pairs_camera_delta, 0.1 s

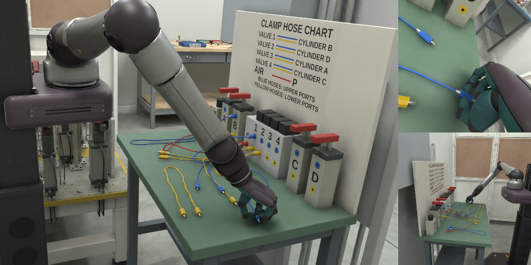R 149 231 986, -7 94 34, 100 6 4, 0, tips 18 36 105, 19 58 108, 6 45 63, -10 42 56, -22 41 51. Base. Camera 1393, 7 -94 -33

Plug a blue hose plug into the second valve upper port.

position x=+0 y=+2 z=+0 rotation rx=-0.1 ry=+0.1 rz=+0.0 grip=+1 thumb thumb_x=+3 thumb_y=+23 thumb_z=-16 index index_x=+5 index_y=-25 index_z=-20 middle middle_x=+0 middle_y=+0 middle_z=+0 ring ring_x=+0 ring_y=+0 ring_z=+0 little little_x=+0 little_y=+0 little_z=+0
